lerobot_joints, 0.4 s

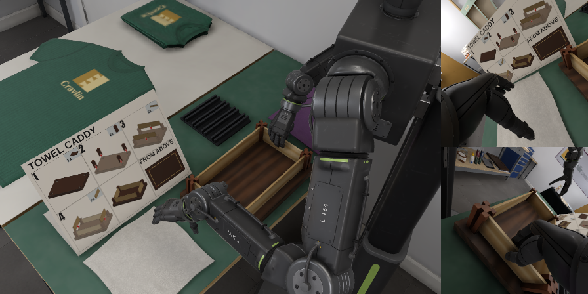R joints 4 50 -56 107 59 -40 -49, 267 -141 74, 0 -4 -100, 9 100 -4, 5, tips 13 29 105, 18 48 105, 4 46 106, -11 43 102, -23 43 92. L joints -23 42 -6 116 18 -50 28, 379 309 151, 0 0 -100, -100 0 0, 81, tips 13 11 103, 17 -88 105, 4 -90 105, -11 -90 102, -23 -88 86. Torso joints 945. Base. Camera 7 800 1106, 31 -60 -74, -89 -46 0
{"right_j1.pos": 3.8, "right_j2.pos": 49.8, "right_j3.pos": -56.1, "right_j4.pos": 106.7, "right_j5.pos": 59.2, "right_j6.pos": -40.3, "right_j7.pos": -49.5, "right_grip.pos": 7, "right_thumb_x.pos": 13.1, "right_thumb_y.pos": 28.9, "right_thumb_z.pos": 104.7, "right_index_x.pos": 18.2, "right_index_y.pos": 48.0, "right_index_z.pos": 105.4, "right_middle_x.pos": 3.8, "right_middle_y.pos": 45.8, "right_middle_z.pos": 105.7, "right_ring_x.pos": -10.7, "right_ring_y.pos": 42.8, "right_ring_z.pos": 102.3, "right_little_x.pos": -22.8, "right_little_y.pos": 42.9, "right_little_z.pos": 92.1, "left_j1.pos": -22.8, "left_j2.pos": 41.8, "left_j3.pos": -6.2, "left_j4.pos": 116.4, "left_j5.pos": 18.0, "left_j6.pos": -50.3, "left_j7.pos": 28.5, "left_grip.pos": 100, "left_thumb_x.pos": 12.6, "left_thumb_y.pos": 10.5, "left_thumb_z.pos": 103.0, "left_index_x.pos": 17.5, "left_index_y.pos": -87.9, "left_index_z.pos": 104.6, "left_middle_x.pos": 3.5, "left_middle_y.pos": -89.5, "left_middle_z.pos": 105.2, "left_ring_x.pos": -10.6, "left_ring_y.pos": -90.0, "left_ring_z.pos": 102.2, "left_little_x.pos": -23.4, "left_little_y.pos": -87.6, "left_little_z.pos": 85.6, "t1.pos": 944.8, "forward.pos": 0.0, "left.pos": 0.0, "turn_left.pos": 0.0}

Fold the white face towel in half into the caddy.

{"right_j1.pos": 3.8, "right_j2.pos": 49.8, "right_j3.pos": -56.1, "right_j4.pos": 106.7, "right_j5.pos": 59.1, "right_j6.pos": -40.3, "right_j7.pos": -49.4, "right_grip.pos": 19, "right_thumb_x.pos": 13.0, "right_thumb_y.pos": 24.3, "right_thumb_z.pos": 104.8, "right_index_x.pos": 18.2, "right_index_y.pos": 53.3, "right_index_z.pos": 105.4, "right_middle_x.pos": 3.8, "right_middle_y.pos": 52.7, "right_middle_z.pos": 105.7, "right_ring_x.pos": -10.7, "right_ring_y.pos": 52.9, "right_ring_z.pos": 102.2, "right_little_x.pos": -23.3, "right_little_y.pos": 54.9, "right_little_z.pos": 92.0, "left_j1.pos": -22.9, "left_j2.pos": 41.8, "left_j3.pos": -6.2, "left_j4.pos": 116.4, "left_j5.pos": 18.0, "left_j6.pos": -50.3, "left_j7.pos": 28.5, "left_grip.pos": 100, "left_thumb_x.pos": 12.6, "left_thumb_y.pos": 9.9, "left_thumb_z.pos": 103.7, "left_index_x.pos": 17.5, "left_index_y.pos": -89.3, "left_index_z.pos": 103.9, "left_middle_x.pos": 3.6, "left_middle_y.pos": -89.7, "left_middle_z.pos": 105.2, "left_ring_x.pos": -10.7, "left_ring_y.pos": -89.8, "left_ring_z.pos": 102.0, "left_little_x.pos": -23.3, "left_little_y.pos": -87.7, "left_little_z.pos": 85.5, "t1.pos": 944.8, "forward.pos": -0.2, "left.pos": 0.1, "turn_left.pos": 0.0}
